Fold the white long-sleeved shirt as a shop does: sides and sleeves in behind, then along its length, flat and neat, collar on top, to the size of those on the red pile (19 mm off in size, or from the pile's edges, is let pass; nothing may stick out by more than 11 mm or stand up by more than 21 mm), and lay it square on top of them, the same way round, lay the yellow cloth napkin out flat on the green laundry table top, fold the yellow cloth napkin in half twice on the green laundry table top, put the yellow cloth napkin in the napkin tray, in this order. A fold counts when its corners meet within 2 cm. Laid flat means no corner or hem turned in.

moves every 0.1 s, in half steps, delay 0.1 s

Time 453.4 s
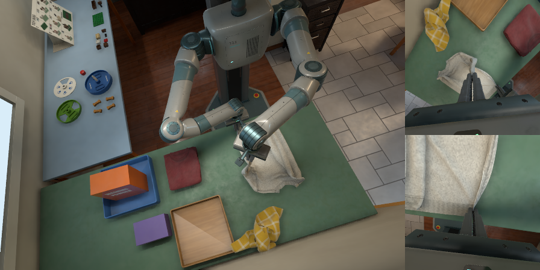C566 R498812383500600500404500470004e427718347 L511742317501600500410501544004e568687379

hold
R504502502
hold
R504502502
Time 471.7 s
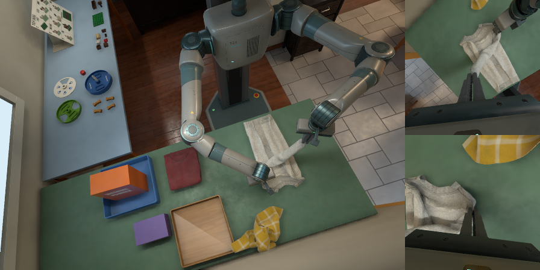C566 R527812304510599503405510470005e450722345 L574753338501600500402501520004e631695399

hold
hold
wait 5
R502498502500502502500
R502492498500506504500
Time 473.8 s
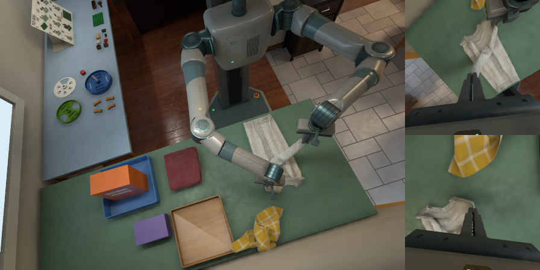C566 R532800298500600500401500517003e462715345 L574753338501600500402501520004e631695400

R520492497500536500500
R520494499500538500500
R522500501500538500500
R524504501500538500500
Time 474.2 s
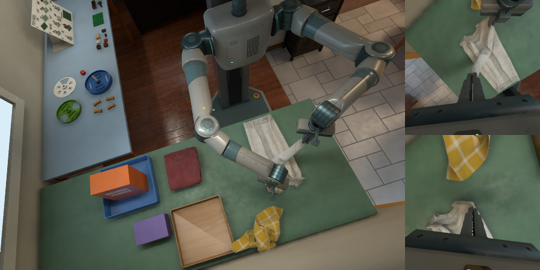C566 R535799297500600501408500539003e466715345 L574753338501600500402501520004e631695400

R526506503498536500500
R526506503498536500500
R526508505498536500500
R526510505500538500500
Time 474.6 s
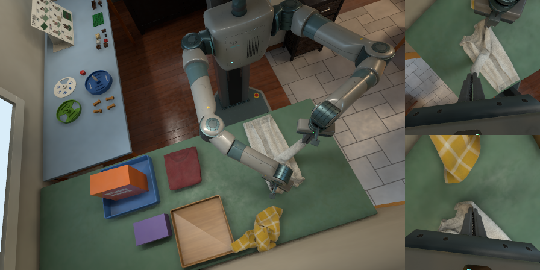C566 R540801297500600500419500558003e471716346 L574753338501600500402501520004e631695400

R524512507500538500500e540510510
R524514509500536500500
R522514509498536500500
R522516509498536498500
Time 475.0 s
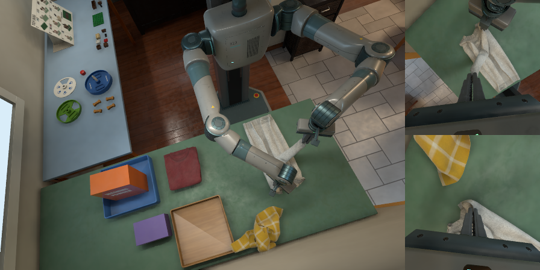C566 R545803298499600500434499575003e477717347 L574753338501600500402501520004e631695400

R520518509500536498500
R516518507500534500500
R512516506500528500500
R508512506498520500500
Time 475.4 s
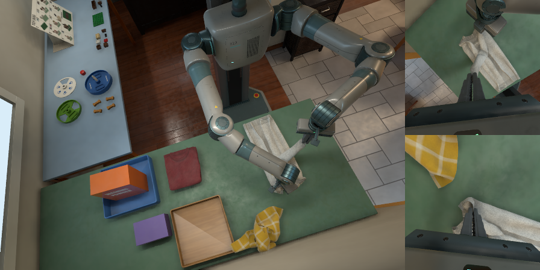C566 R548807299500600501451499587003e481720348 L574753338501600500402501520004e631695400

R502506504
hold
hold
hold
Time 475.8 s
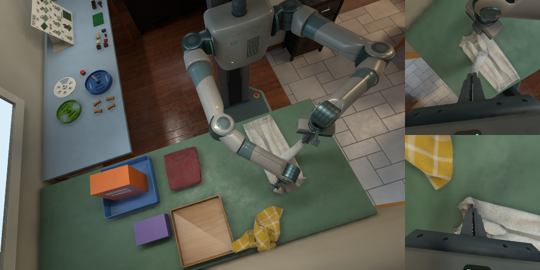C566 R549808300500600500457500590003e482721349 L574753338501600500402501520004e631695400

hold
L494498508500504500500
R496498502 L485498513500508500500
R494498502 L471500523500514500500
R492496500 L461500531500522500500
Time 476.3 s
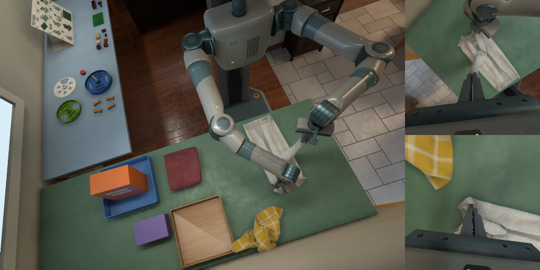C566 R549808300500600500456500590003e482721349 L573753339501600500403501523004e631695400

R492496500 L453502536500526500500
R492494500 L449502538500530500500
R494494502 L448502540500530500500
R494494502 L448502542500530500500
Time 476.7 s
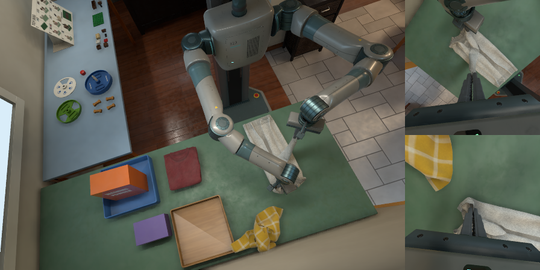C566 R548808299500600500456500590003e481721348 L565754345501600500407501538004e630696399

R494496502 L448504542500530502500e486502489
R492496502 L448508542502530502500
L448510540502530500500
R494498500 L447510538500530500500
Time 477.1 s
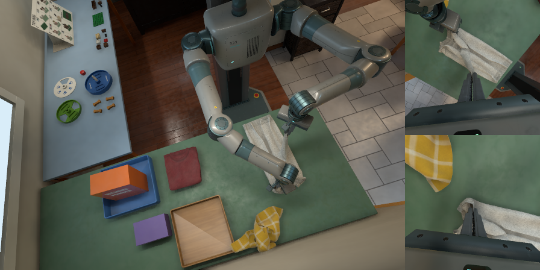C566 R547807299500600500456500590003e480720348 L556755352501600500416500554004e628696397

L445510538500532500500
R496498500 L445512536500532502500
R496498502 L445514536502532502500
L445514534500532500500
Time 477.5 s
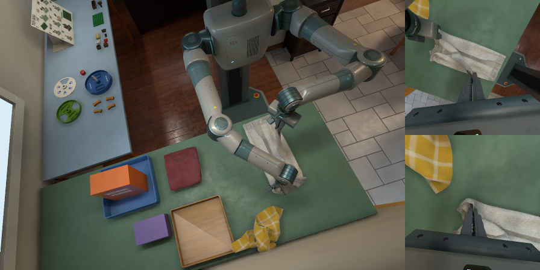C566 R546808299500600500456500590003e480720348 L547757358500600500428500569004e624697394

R496498502 L445514534500532500500
R494498502 L445516532500532500500
L447518532500530500500
L451520532500530500500
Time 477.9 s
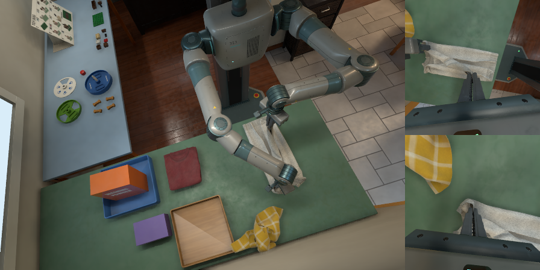C566 R546808298500600500456500590003e479720348 L537760363500600500442500582004e618699390

L455524536500526500500
L457528538500522502500
L458534540500518502500
L460538541500516500500
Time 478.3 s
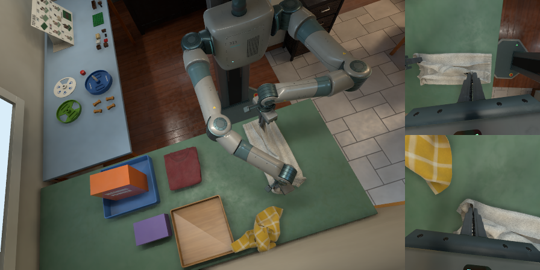C566 R546808298500600500456500590003e479720348 L529765369500600500455501589004e612702387

L464542541500516500500
L469546537500516500500e476526489
L473546537500516500500
L477548537500514500500
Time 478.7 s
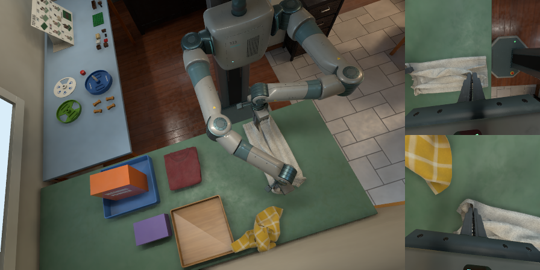C566 R546808298500600500456500590003e479720348 L523773375500600499464501593004e607706385

L483552537502510500500
L487554534
L491556532
L493556530
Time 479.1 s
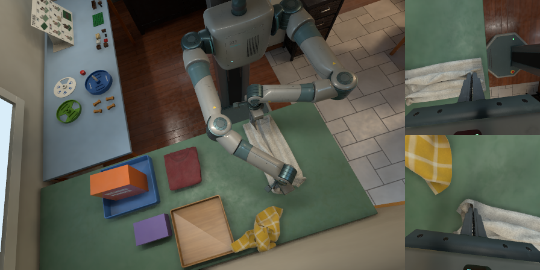C566 R546808298500600500456500590003e479720348 L520782381500600500470500595004e604712384

L495556528
L497556524
L497558518
L495560514
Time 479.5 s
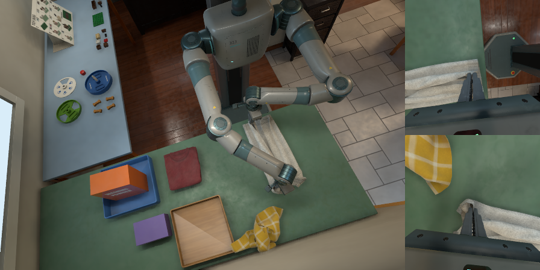C566 R546808298500600500456500590003e479720348 L519792386500600500470500595004e603719384

L498560512
L500556510
L502544510
L502530508
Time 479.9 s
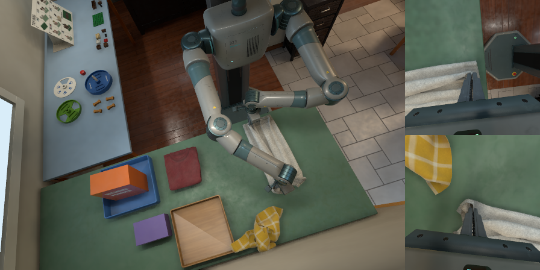C566 R546808298500600500456500590003e479720348 L519803387500600501470500595004e603727385

L502516506
hold
hold
hold
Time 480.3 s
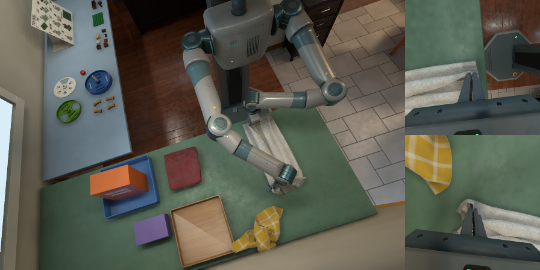C566 R546808298500600500456500590003e479720348 L519806388500600500470500595004e603730386

hold
hold
L502498502
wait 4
R498498502 L500504504498500500500
R498500502 L498510504
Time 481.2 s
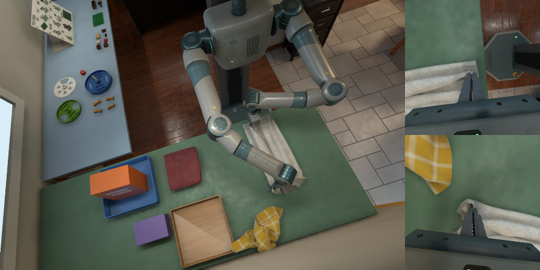C566 R546808298500600500456500590003e479720348 L519806388500600500470500595004e603730386

R496502502 L500514506
R496504502 L500514508
L502510506
hold
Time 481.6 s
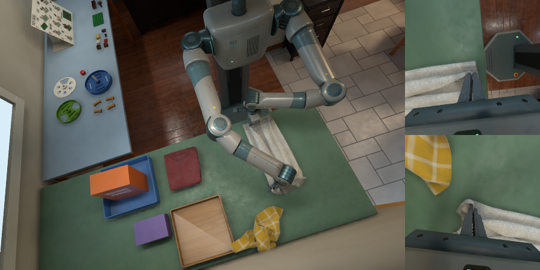C566 R545808298500600500456500590003e479720348 L519808389500600499470501595004e603731386

hold
hold
R500498502500500500514 L500500502498500500505
R500498502500500500506
hold
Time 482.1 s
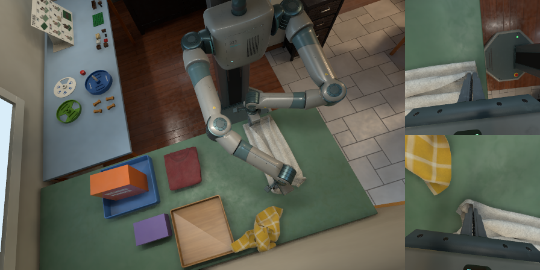C566 R545809298500600500456500590006e479721348 L520809389500600499470501595006e603732386

L498498502500500500497
hold
L500498502500500500505
hold
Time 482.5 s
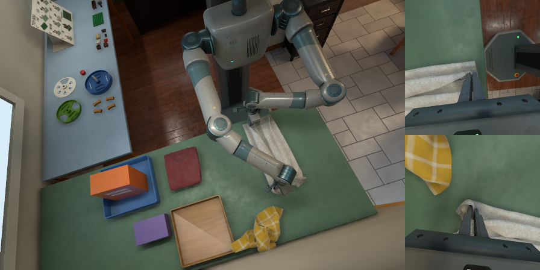C566 R545809298500600500456500590009e479721348 L519809389500600499470501595004e603732386

hold
L500498502
hold
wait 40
R500496504500500500508 L500498502500500500508
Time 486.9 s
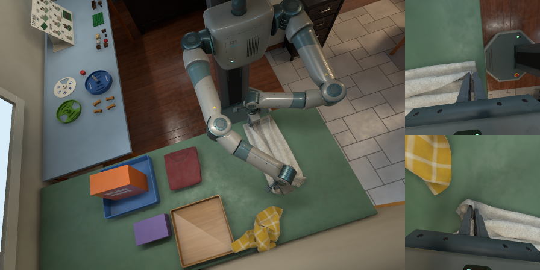C566 R545809298500600500456500590009e479721348 L520809389500600499470501595008e603732386

hold
hold
hold
R498498502
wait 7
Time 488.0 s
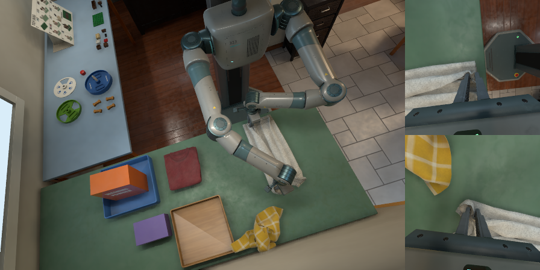C566 R545809298500600500456500590016e479721348 L520809389500600499470501595016e603732386

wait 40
R500484502 L498488502
R500468502500500500506 L498472502500500500506
R500442500 L498448502
R498422502 L498428502500500500504
R496412502500494500500 L498414500502496500500
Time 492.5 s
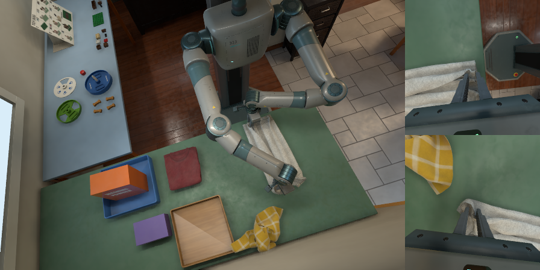C566 R545804298500600500456500590022e478718348 L519805389500600499470501595022e603729386

R496412504500484500510e494448496 L500412498502488500508
R492414506500474500500 L510414494502480500500e514440497
R486416507500466500509 L526418493500476500509
R478414507500462500500 L544420490500472500500
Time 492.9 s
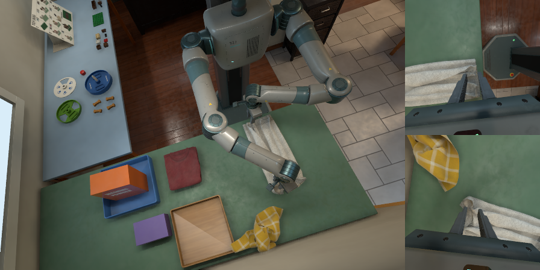C566 R545789298500600500449500586032e475709346 L520790388500600500464500593032e604720384

R474416509500460500508 L556422488500472500508
R468418511500460502500 L567424485500470500500
R464422511500460502508 L573426481500470500508
R458428512502460500500 L575430477500470498500
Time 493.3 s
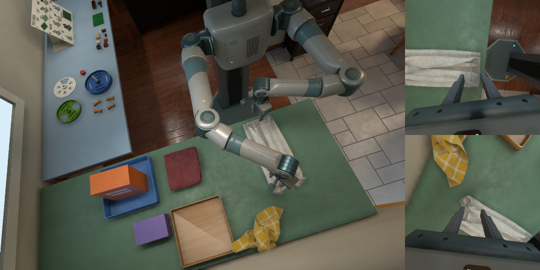C566 R540775299500600499431501572049e468701345 L529776386500600499449501586049e613710388

R458434512502460500508 L577434473502470498509
R459440512502460500500e464468501 L573440471502470498500
R465446513500458500508 L571444469500470500507
R471452515500458500500 L567450467500470500500
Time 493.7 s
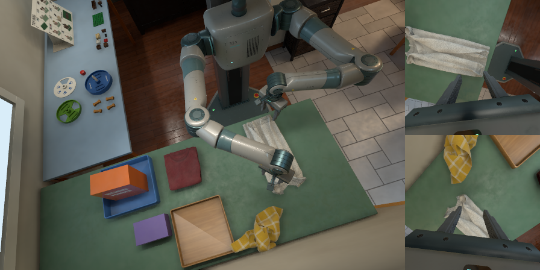C566 R533763301500600500415500553065e460694345 L542765381500600500434500575066e625702394

R475456517500460502506 L561454464500470500506
R479458519502460502500 L553458462500472498500
R481460521502460500507 L550458460500472498507
R481460521502460500500 L548460460500470498500
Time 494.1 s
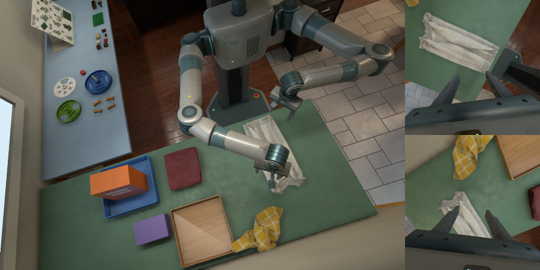C566 R529756303500600500405500530079e455690345 L553757374500600500421500562079e633697400

R481460523500460500506 L547462462500470500506
R483462523500460500500 L546464460498470500500
R483466523500460500507e484482503 L548464456498470500507
R483468523500460500500 L548466450498470498500
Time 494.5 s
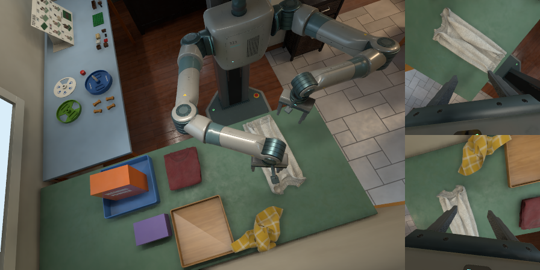C566 R526749306500600500400500506093e450687346 L561750367500600500412500547092e637694404

R485470525500460500506 L548466446500470498506
R487474528500460500500 L548470444500472498500
R487476528500460500506 L546474444500472500507
R489478528502458502500 L542478444498470500500
